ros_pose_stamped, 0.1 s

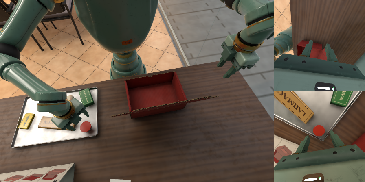R 478 -316 894, -2 0 -100, -56 83 1, 67. L 521 285 1041, -4 1 -100, 99 -14 -4, 43. Base. Camera 750 -112 1482, -49 11 -86, 31 95 -5
right_pose: {position: {x: 0.4783, y: -0.3156, z: 0.8940}, orientation: {x: 0.295, y: -0.956, z: -0.004, w: 0.009}}
right_gripper: {position: 0.0674}
left_pose: {position: {x: 0.5211, y: 0.2847, z: 1.0414}, orientation: {x: -0.755, y: -0.655, z: 0.012, w: 0.019}}
left_gripper: {position: 0.0429}
base: {forward: 0.0000, left: 0.0000, turn_left: 0.000}

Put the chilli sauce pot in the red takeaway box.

right_pose: {position: {x: 0.4797, y: -0.3158, z: 0.8825}, orientation: {x: 0.295, y: -0.956, z: -0.002, w: 0.005}}
left_pose: {position: {x: 0.5210, y: 0.2848, z: 1.0413}, orientation: {x: -0.755, y: -0.655, z: 0.012, w: 0.019}}
base: {forward: 0.0001, left: -0.0001, turn_left: 0.000}
